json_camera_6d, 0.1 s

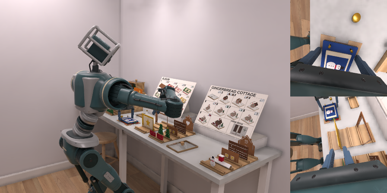R 74 108 1609, -36 67 65, 82 -12 57, 28. L -153 172 1910, -3 98 19, 82 -9 56, 108. Base. Camera 574, 3 -98 -20
{"right": {"position": [0.074, 0.108, 1.609], "rotation": [-0.455, -0.733, 0.505, 0.816, -0.116, 0.567], "gripper": 0.028}, "left": {"position": [-0.153, 0.172, 1.910], "rotation": [-0.570, -0.174, 0.803, 0.821, -0.090, 0.563], "gripper": 0.108}, "base": [0.000, 0.000, 0.000]}

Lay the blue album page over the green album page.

{"right": {"position": [0.074, 0.108, 1.609], "rotation": [-0.455, -0.733, 0.505, 0.816, -0.116, 0.567], "gripper": 0.028}, "left": {"position": [-0.153, 0.172, 1.910], "rotation": [-0.570, -0.174, 0.803, 0.821, -0.090, 0.563], "gripper": 0.110}, "base": [0.000, 0.000, -0.001]}
